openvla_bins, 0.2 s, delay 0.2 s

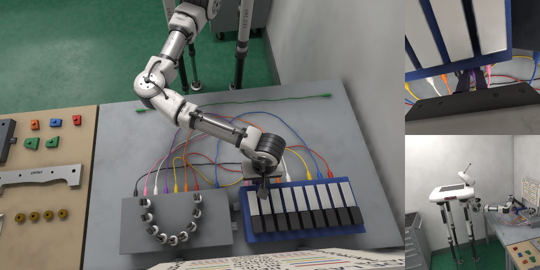R 179 148 766, 7 51 86, -99 10 2, 13. Base. Camera 824, -6 -39 -92

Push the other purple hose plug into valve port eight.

129 131 127 128 128 128 0 128 128 128
